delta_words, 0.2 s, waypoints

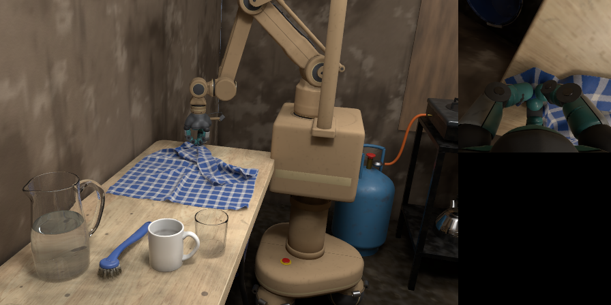R -103 568 1634, 1 100 -2, -19 -2 -98, 4, tips 0 -14 115, 11 6 113, -10 6 113. Camera 592, 1 35 94, 100 -4 0

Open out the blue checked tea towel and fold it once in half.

R left 5 up 15 near 8 close 4t500507495i488493489m510494490
